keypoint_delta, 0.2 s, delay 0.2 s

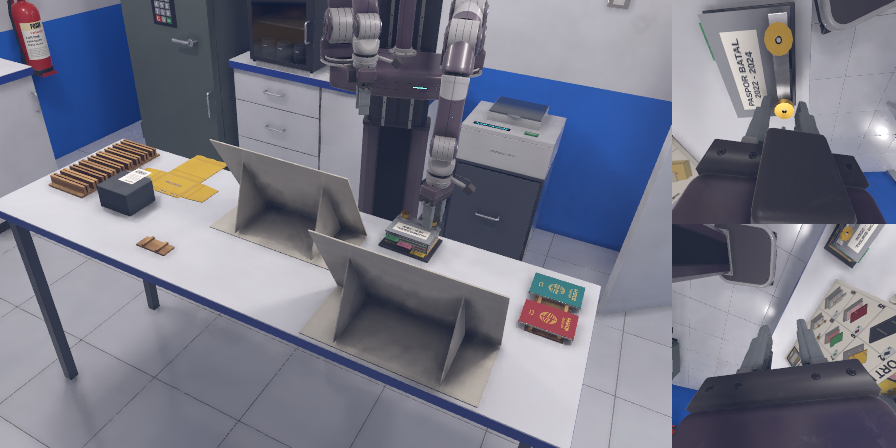R 94 593 1474, 0 100 0, 14 0 -99, 36. L 297 838 1272, 0 100 0, 70 1 71, 36. Base. Camera 915, 2 56 83, 100 -3 0

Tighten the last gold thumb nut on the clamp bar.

R500500500 L500501500454499516547500485 B500500500
